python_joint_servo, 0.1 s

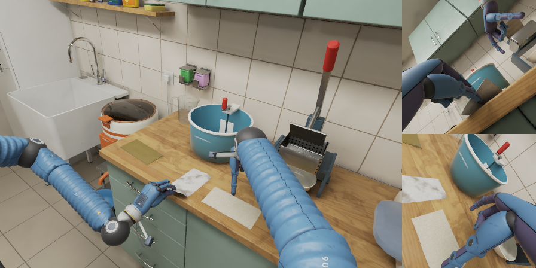R joints 89 61 -94 100 81 -48 12, 774 -353 122, 0 0 -100, 87 50 0, 84, tips 15 -26 139, 15 111 142, 6 34 80, -9 31 70. L joints 56 15 -98 102 -54 -90 99, 673 -168 27, 93 -9 -35, -35 3 -94, 0, tips 16 -32 145, 15 -45 144, 6 -37 76, -10 -36 58. Torso joints 433. Camera 179 -591 669, 72 46 -52, 57 -82 6
right.servo_j([1.555, 1.064, -1.644, 1.742, 1.416, -0.841, 0.210])
right.gripper.move(0.084)
right.move_thumb(0.015, -0.026, 0.139)
right.move_index(0.015, 0.111, 0.142)
right.move_middle(0.006, 0.034, 0.080)
right.move_ring(-0.009, 0.031, 0.070)
left.servo_j([0.973, 0.255, -1.709, 1.782, -0.939, -1.568, 1.720])
left.gripper.move(0.000)
left.move_thumb(0.016, -0.032, 0.145)
left.move_index(0.015, -0.045, 0.144)
left.move_middle(0.006, -0.037, 0.076)
left.move_ring(-0.010, -0.036, 0.058)
torso.move(0.433)

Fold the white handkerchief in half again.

right.move_ring(-0.009, 0.032, 0.069)
left.servo_j([0.999, 0.266, -1.654, 1.832, -0.779, -1.527, 1.654])
left.move_thumb(0.018, -0.068, 0.138)
left.move_index(0.024, -0.008, 0.119)
left.move_middle(0.007, -0.037, 0.072)
